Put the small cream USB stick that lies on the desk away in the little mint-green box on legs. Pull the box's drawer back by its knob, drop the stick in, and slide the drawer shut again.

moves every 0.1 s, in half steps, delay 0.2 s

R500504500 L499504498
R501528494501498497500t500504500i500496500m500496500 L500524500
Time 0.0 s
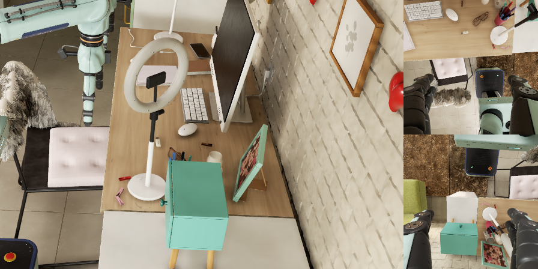C535 R450706572500600500492500600152t500408677i515590678m485590678e376660528 L443713682500600500508500400152t500592677i515409678m485409678e356661684

R506530484505496492500t500507500i500493500m500493500
R507536474507494486500t500510500i500490500m500490500
R511544469510494482500t500510500i500490500m500490500
R518554472510492479500t500509500i500490500m500490500
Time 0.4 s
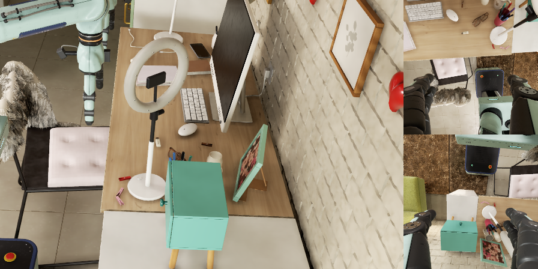C535 R451707571504600502490498600148t500414677i515584679m485584679e374660526 L444713682500600500508500400152t500592677i515409678m485409678e356661684

R524560478512492478500t500507500i500490500m500490500
R524562482512494478500t500506499i500490499m500490499
R526564485510494479500t500506499i500489499m500489499
R527568490510494479500t500507500i500489500m500489500
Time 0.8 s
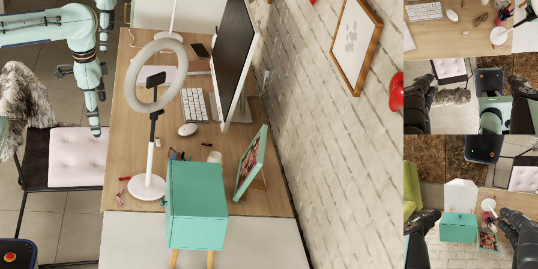C535 R456716565520597511484492598122t500426677i515570678m485570678e363659517 L444713682500600500508500400152t500592677i515409678m485409678e356661684

R528570492510494479500t500508500i500489500m500489500
R526570493512496478500t500508500i500489500m500489500
R527570494510496479500t500508500i500489500m500489500
R527570497510496479500t500508500i500489500m500489500
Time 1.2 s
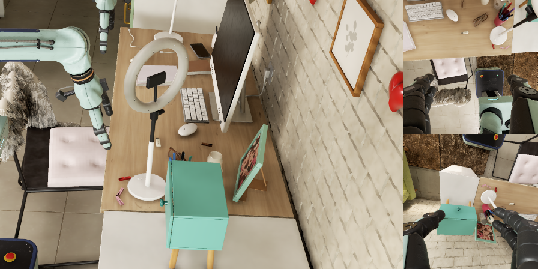C535 R462724564531593518479488597102t500433677i515558678m485558678e360659514 L444713682500600500508500400152t500592677i515409678m485409678e356661684

R526572500510498479500t500509500i500488500m500488500
R524572496510498479500t500509500i500488500m500488500
R523574495510498479500t500509500i500489500m500489500
R523574495510500479500t500510500i500495500m500495500
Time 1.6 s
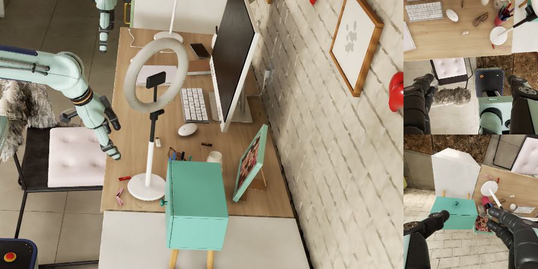C535 R468736563545585527474484595076t500445677i515543678m485543678e357659512 L443713682500600500508500400152t500592677i515409678m485409678e356661684

R523572495509500480500t500510500i500496500m500496500
R521570496509500480500t500511500
R519570497509502480500t500502500i500497500m500497500
R516566495507502481500t500508499i500491499m500491499
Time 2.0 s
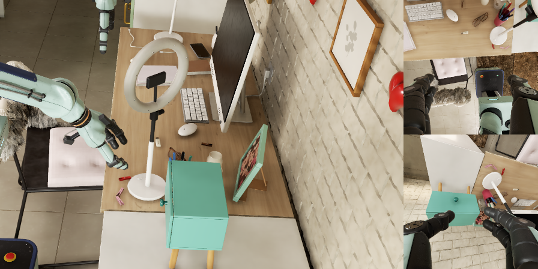C535 R473745563555577532472481594059t500455677i515537678m485537678e358659511 L443713682500600500508500400152t500592677i515409678m485409678e356661684

R515562493505502482500t500502500i500499500m500499500
R513558491504502483500i500499500m500499500
R512558490504504483500t500501500i500504500m500504500
R510558489503504482500t500502500
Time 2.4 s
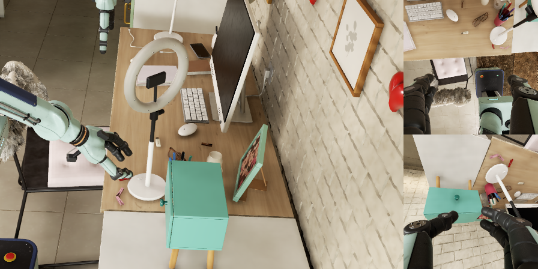C535 R477755561566567534471481594049t500461676i515533678m485533678e363661509 L443713682500600500508500400152t500592677i515409678m485409678e356661684

R509558492504504481500i500502500m500502500
R512558492504504481500
R511560491501504480500
R509558492500504478500
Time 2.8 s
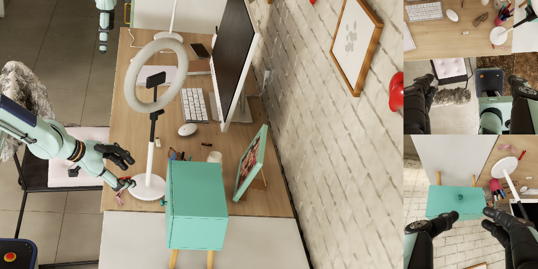C535 R480762559575557534471482594050t500463676i515535678m485535678e370664506 L443713682500600500508500400152t500592677i515409678m485409678e356661684

R506556491500504478500e551528484
R506558491499504479500
R507556493499506479500
R509552496499506479500
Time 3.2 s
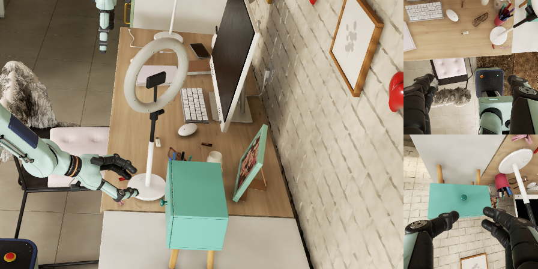C535 R481769557584545532471487595050t500463676i515535678m485535678e381670503 L443713682500600500508500400152t500592677i515409678m485409678e356661684

R508552497496506479500
R508552497496506479500
R507550503498506478500
R506548506498506478500
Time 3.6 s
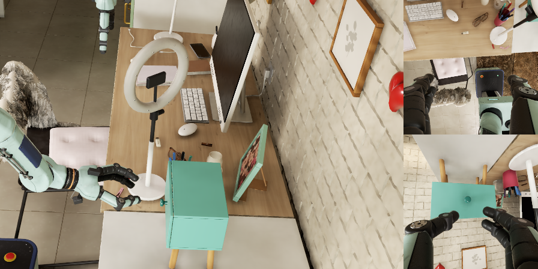C535 R483775557591532527474493596050t500463676i515535678m485535678e394679502 L443713682500600500508500400152t500592677i515409678m485409678e356661684

R509546506498508478500
R510544508498508478500e568578492
R515544512499510477500
R518544512499514477500
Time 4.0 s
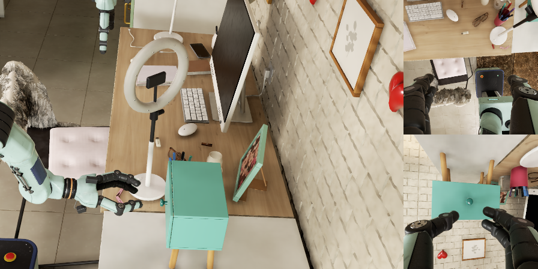C535 R485780558596518522478498597050t500463676i515535678m485535678e408692501 L443713682500600500508500400152t500592677i515409678m485409678e356661684

R518542512500516478500
R516538511501514483500
R513534509501512487500
R510530505502510492500
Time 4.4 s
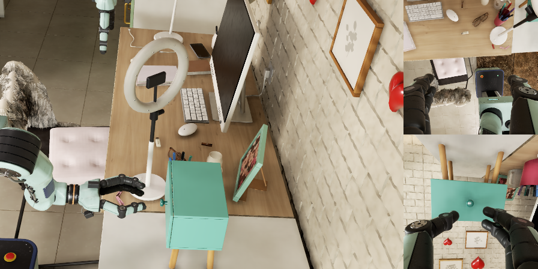C535 R489784560599505513487500599050t500463676i515535678m485535678e420710501 L444713682500600500508500400152t500592677i515409678m485409678e356661684

R506526501501506494500
hold
hold
hold
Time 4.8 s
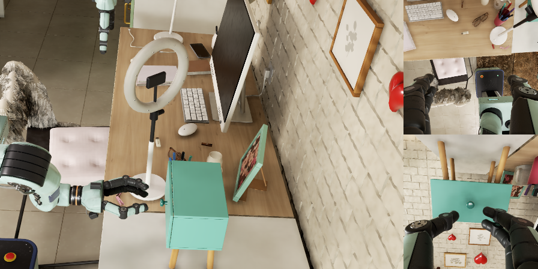C535 R490785561600500508492500600050t500463676i515535678m485535678e424716502 L444713682500600500508500400152t500592677i515409678m485409678e356661684

R513530499
R527536497
R534536497
R537532498
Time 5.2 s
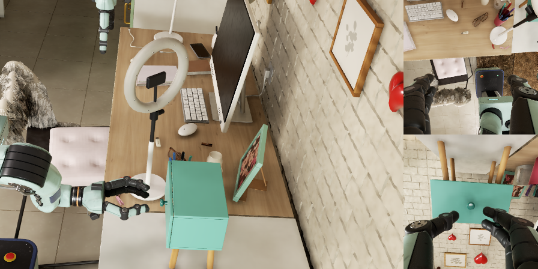C535 R492786560600500508492500600050t500463676i515535678m485535678e424717502 L443713682500600500508500400152t500592677i515409678m485409678e356661684

R539528501
R538524504
R528522503
R520522501
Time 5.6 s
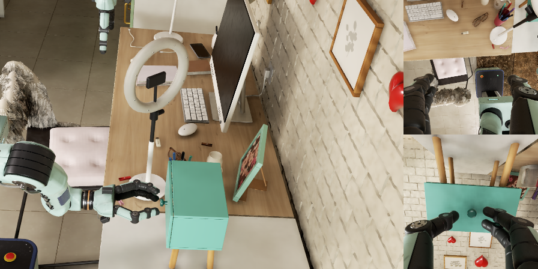C535 R500788561600500508492500600050t500463676i515535678m485535678e425718505 L443713682500600500508500400152t500592677i515409678m485409678e356661684

R513522501
R509522499
R504522500
hold
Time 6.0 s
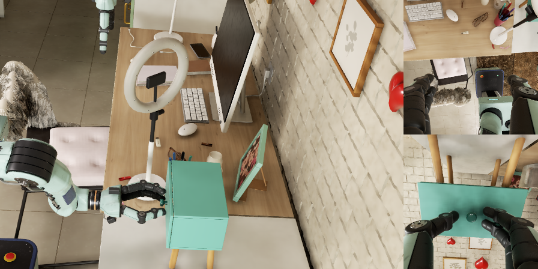C535 R504788561600500508492500600050t500463676i515535678m485535678e426717507 L444713682500600500508500400152t500592677i515409678m485409678e356661684

hold
Rt500501500i500499500m500499500
Rt500505500i500496500m500496500
hold
Rt500505500i500496500m500496500
Rt500505500i500496500m500496500
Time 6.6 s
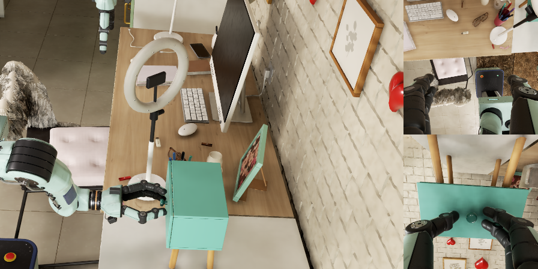C535 R505788561600500508492500600045t500466676i515533678m485533678e426717507 L444713682500600500508500400152t500592677i515409678m485409678e356661684

Rt500505500i500496500m500496500
Rt500505500i500496500m500496500
Rt500505500i500496500m500496500
Rt500505500i500496500m500496500
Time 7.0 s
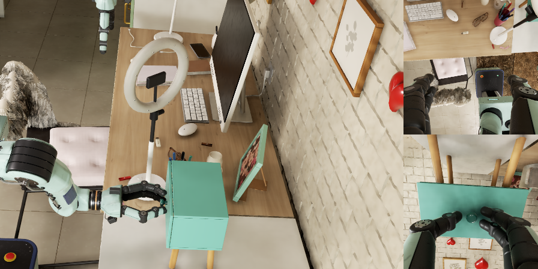C535 R505788561600500508492500600034t500472676i515529678m485529678e426717507 L444713682500600500508500400152t500592677i515409678m485409678e356661684

Rt500505500i500496500m500496500
Rt500505500i500496500m500496500
Rt500504500i500496500m500496500
Rt500505500i500496500m500496500
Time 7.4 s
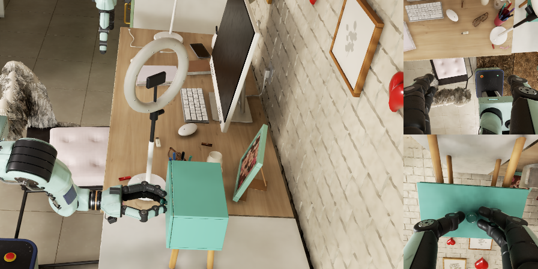C535 R505788561600500508492500600024t500478676i515524678m485524678e426717507 L444713682500600500508500400152t500592677i515409678m485409678e356661684

Rt500499500i500496500m500496500
Ri500496501m500496501
Ri500496501m500496501
Ri500495500m500495500
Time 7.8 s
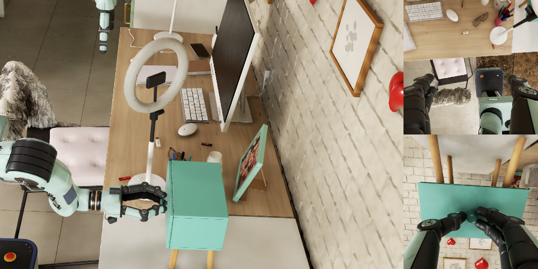C535 R505788561600500508492500600017t500480677i515520678m485520678e426717507 L444713682500600500508500400152t500592677i515409678m485409678e356661684

Ri500494500m500494500
Ri500497500m500499500
Rt500506498i500496498m500495498
Rt500512496i500492496m500492496
Rt500516494i500488495m500488495
hold
Rt500515494i500488495m500488495
R496522500
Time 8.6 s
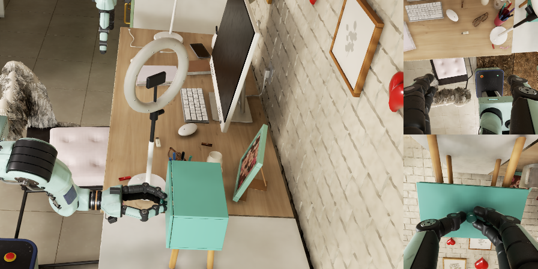C535 R505788561600500508492500600011t500481676i515514678m485515678e426717507 L444713682500600500508500400152t500592677i515409678m485409678e356661684

R490522499
R483520499
R480520499
R478520500e496506486
R477520498
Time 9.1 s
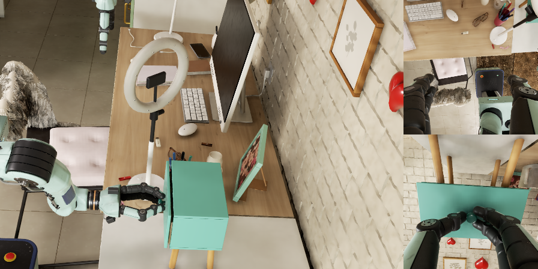C535 R502788561600500508492500600011t500481676i515514678m485514678e426717506 L444713682500600500508500400152t500592677i515409678m485409678e356661684

R475520497
R475522497
R475522497
R473520496
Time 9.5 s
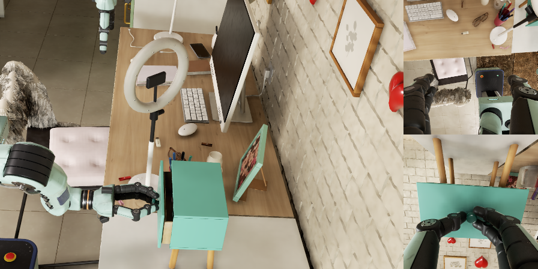C535 R497788560600501508492500600011t500481676i515514678m485514678e425718503 L444713682500600500508500400152t500592677i515409678m485409678e356661684

R472520497
R472522497
R473522498
R473520498
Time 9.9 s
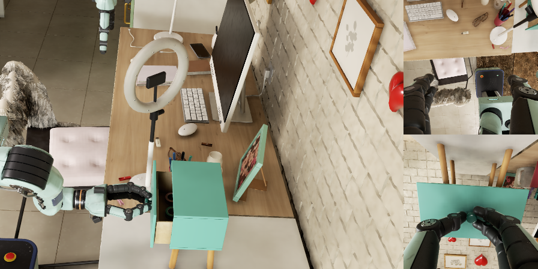C535 R492788560600500508492500600011t500481676i515514678m485514678e424719501 L444713682500600500508500400152t500592677i515409678m485409678e356661684

R473520498
R475520497
R475520497
R477520498
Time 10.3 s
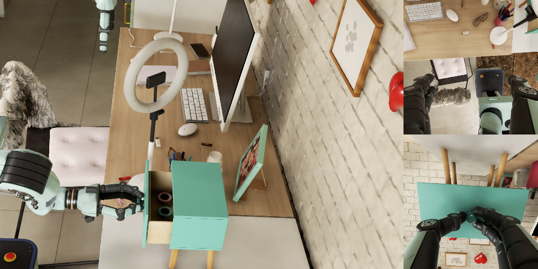C535 R486788559600500508492500600011t500481676i515514678m485514678e424721499 L444713682500600500508500400152t500592677i515409678m485409678e356661684

R482522497
R483522496
R488522496
hold
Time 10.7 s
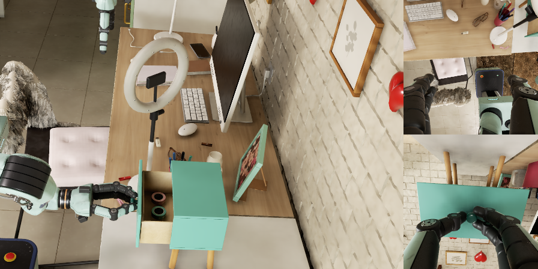C535 R482788559600500508492500600011t500481676i515514678m485514678e424722497 L444713682500600500508500400152t500592677i515409678m485409678e356661684

L499522498
hold
hold
hold
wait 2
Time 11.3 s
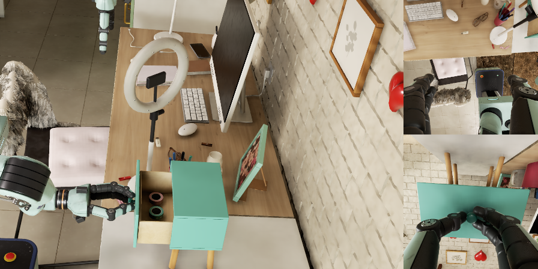C535 R481788559600500508492500600011t500481676i515514678m485514678e424723497 L443713682500600500508500400152t500592677i515409678m485409678e356661684

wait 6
L511532502500508500500t500498500i500502500m500502500
L523544506500516500500t500495500i500505500m500505500
R500522500 L540558510500524500500t500492500i500508500m500508500
L550566508500530500500t500490500i500510500m500510500
L553572509500532500500t500489500i500510500m500510500
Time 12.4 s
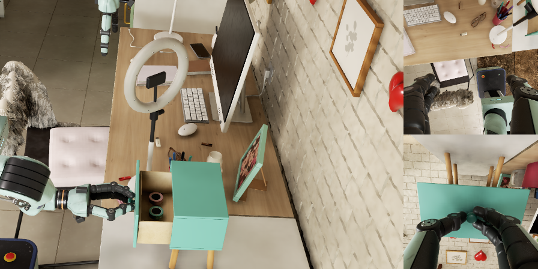C535 R480788559600500508492500600011t500481676i515514678m485514678e424723497 L448718683500600500497500400149t500587677i515415678m485415678e360662684

L551572510501534497500t500491500i500510500m500510500
L547576510501534497500t500493500i500510500m500510500
L544578510499532498500t500495500i500511500m500511500
L543582508500532500500t500495500i500511500m500511500
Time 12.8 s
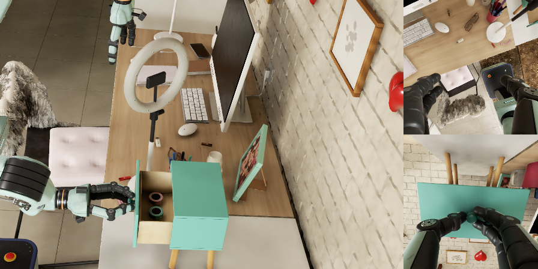C535 R480788559600500508492500600011t500481676i515514678m485514678e424723497 L458727685500600500476500403127t500576677i515426678m485426678e368665684

L544582505500534500500t500494500i500511500m500511500
L543584503501534497500t500493500i500511500m500511500
L544588505501532497500t500492500i500511500m500511500
L541590509501532497500t500491500i500511500m500511500
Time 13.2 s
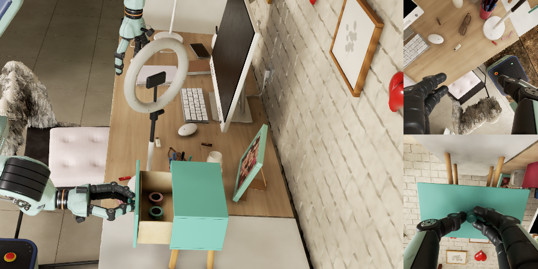C535 R480788559600500508492500600011t500481676i515514678m485514678e424723497 L468742686499600500450500414104t500568677i515441678m485441678e380672685

L540590510499534498500t500491499i500511496m500511496
L536590508499534498500t500491500i500512491m500512491
L533592507502532499500t500491499i500512486m500512486
L532594505502532499500t500491500i500510486m500510486
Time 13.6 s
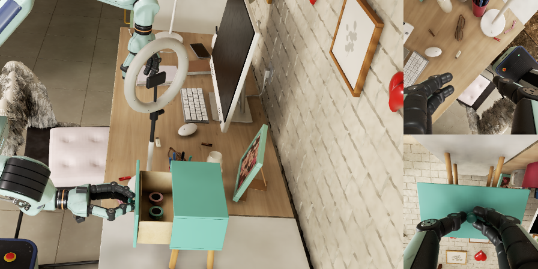C535 R480788559600500508492500600011t500481676i515514678m485514678e424723497 L476754688500600500432499426082t500558677i515454676m485454676e387677686

L531594504499534498500t500490495i500510490m500510490
L531594504499532498500t500490490i500510495m500510495
L533596503499530498500t500489486i500503499m500503499
L534602502501526497500t500490487i500503500m500503500
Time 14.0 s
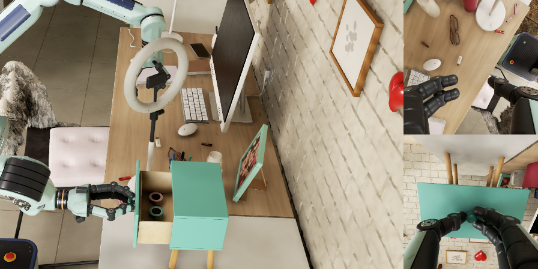C535 R480788559600500508492500600011t500481676i515514678m485514678e424723497 L483770689499600500416499445056t500546674i515468661m485468661e395684688

L535606503501524497500t500490491i500502500m500502500
L532608505500524500500t500492496e539556513
L529608505500524500500t500498502i500501500m500501500
L524610504501522497500t500502503i500504499m500504499
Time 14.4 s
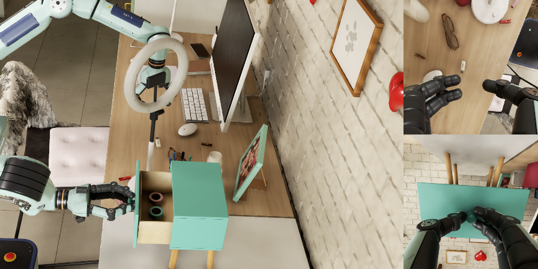C535 R480788559600500508492500600011t500481676i515514678m485514678e424723497 L491789690499600500406499465036t500532658i515473660m485473660e406698690

L522608500501520497500t500497500i500501500m500501500
L516598502501518497500t500496498
L514584503499514498500
L509566503499510498500
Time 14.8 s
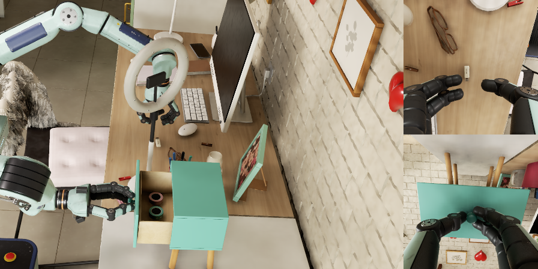C535 R481788559600500508492500600011t500481676i515514678m485514678e424723497 L495806691499600500403499478033t500531660i515475660m485475660e411707691

L505554504502508499500
L501540502
hold
hold
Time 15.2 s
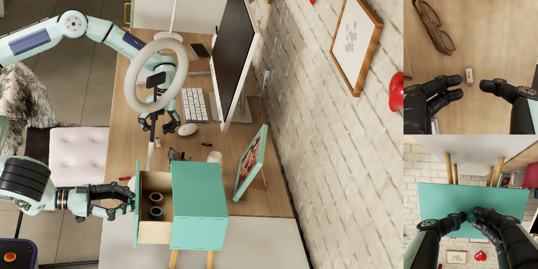C535 R481788559600500508492500600011t500481676i515514678m485514678e424723497 L497815692500600500401500485032t500528659i515474660m485474660e415713691

L500520500
hold
L503528501
L504540502498498501500
L503554505498496501500
L503560505
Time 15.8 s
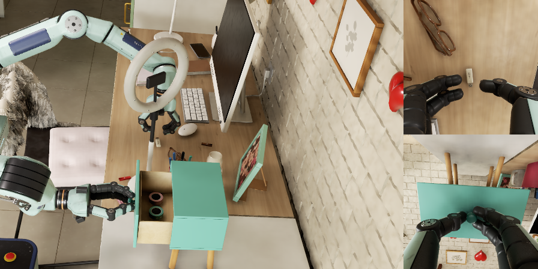C535 R481788559600500508492500600011t500481676i515514678m485514678e424723497 L497815692500600500401500485032t500528659i515474660m485474660e415714691

L502560503
L501560502
L502554503
L502548503
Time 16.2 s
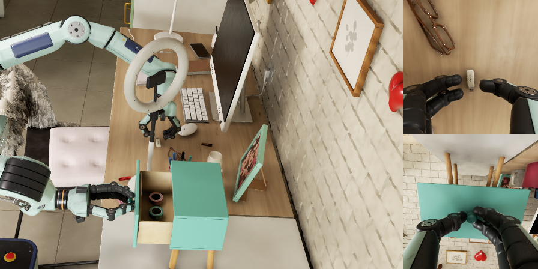C535 R481788559600500508492500600011t500481676i515514678m485514678e424723497 L498824692499600499401499483032t500528659i515474660m485474660e417721692

L501540502
L501534502
L498530501
L498530501
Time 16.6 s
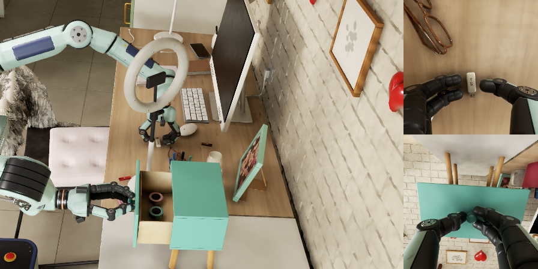C535 R481788559600500508492500600011t500481676i515514678m485514678e424723497 L498829693500600499401500483032t500528659i515474660m485474660e418723692

hold
hold
hold
L499524498
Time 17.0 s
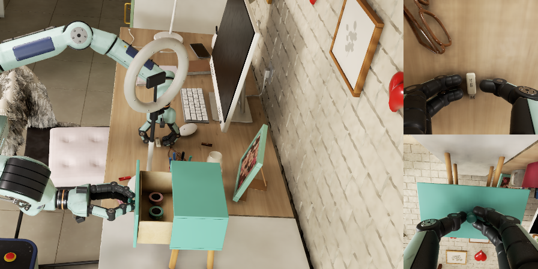C535 R481788559600500508492500600010t500481676i515514678m485514678e424723497 L498830693500600500401500483032t500528659i515474660m485474660e418724692

L497528499
hold
hold
Lt500499500i500502500m500501500
Lt500496500i500505500m500505500
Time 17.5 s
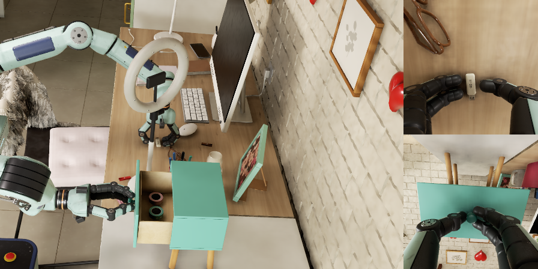C535 R481788559600500508492500600010t500481676i515514678m485514678e424723497 L498831693500600500401500483031t500528659i515474660m485474660e418724692

hold
Lt500496500i500505500m500505500
Lt500497500i500505500m500505500
Lt500497500i500505500m500505500
Lt500497500i500505500m500505500
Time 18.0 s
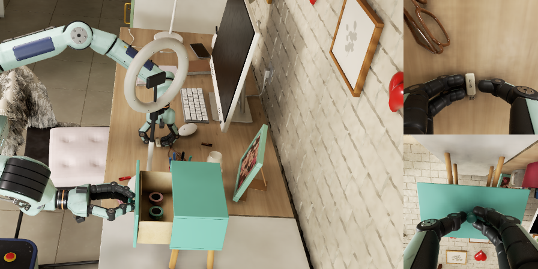C535 R481788559600500508492500600010t500481676i515514678m485514678e424723497 L497831693500600500401500483023t500525659i515479660m485479660e418724692

Lt500496500i500505500m500505500
Lt500499500i500505500m500505500
Lt500500499i500500499m500500499
L500522500t500498498i500501499m500501499
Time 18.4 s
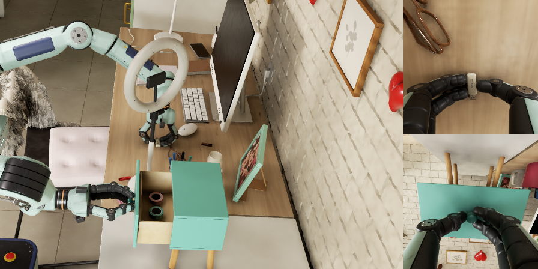C535 R481788559600500508492500600010t500481676i515514678m485514678e424723497 L498831693500600500401500483014t500522659i515485661m485485660e418724692

Lt500495497i500502498m500502498
Li500503498
Lt500494498i500505498m500505498
hold
hold
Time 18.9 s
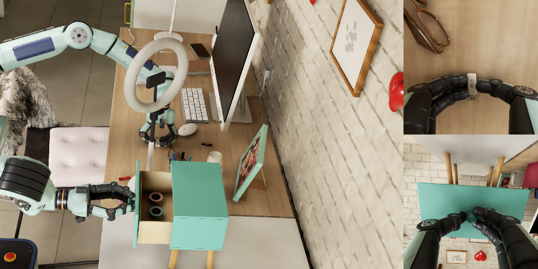C535 R481788559600500508492500600010t500481676i515514678m485514678e424723497 L498831693500600500401500483014t500521658i515485660m485484660e418724692

hold
L500514500
L500506500
L500502500
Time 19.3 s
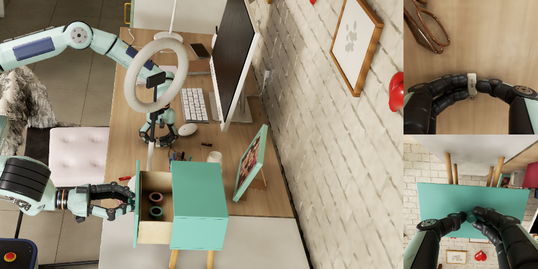C535 R481788559600500508492500600010t500481676i515514678m485514678e424723497 L498831693500600500401500483013t500520658i515485660m485485660e418724692

L500504500
L500504500
L500504500
L500502500
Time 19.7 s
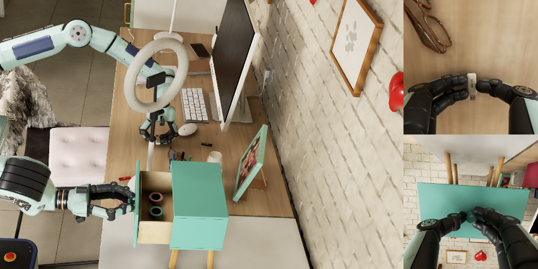C535 R481788559600500508492500600010t500481676i515514678m485514678e424723497 L498827693500600500401500483013t500521658i515485660m485485659e418721692

L500502500
L500502500
L499504503
L501510502
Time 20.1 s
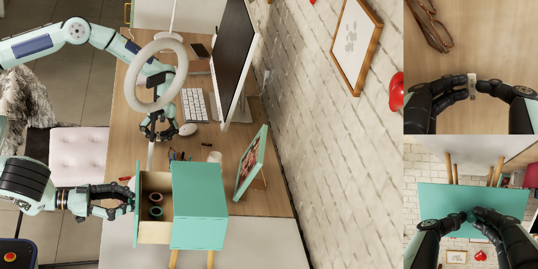C535 R481788559600500508492500600010t500481676i515514678m485514678e424723497 L498823693500600500401500483013t500521658i515485660m485485659e417719692

L500518500
hold
hold
hold
